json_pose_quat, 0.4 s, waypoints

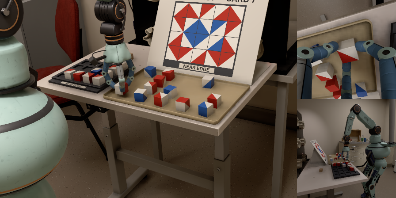R 390 -1 765, 0 0 -100, 72 70 0, 35, tips 0 -25 147, 22 13 147, -22 13 147. Base. Camera -538 -780 1312, 72 52 -45, 55 -83 -9
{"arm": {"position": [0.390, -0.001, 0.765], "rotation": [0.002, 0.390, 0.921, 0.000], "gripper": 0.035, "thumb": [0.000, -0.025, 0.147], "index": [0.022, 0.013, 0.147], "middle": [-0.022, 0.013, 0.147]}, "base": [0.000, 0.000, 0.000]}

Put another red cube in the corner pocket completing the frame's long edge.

{"arm": {"position": [0.395, 0.046, 0.797], "rotation": [0.004, 0.382, 0.924, 0.001], "gripper": 0.020, "thumb": [0.000, -0.021, 0.146], "index": [0.017, 0.010, 0.145], "middle": [-0.017, 0.010, 0.145]}}
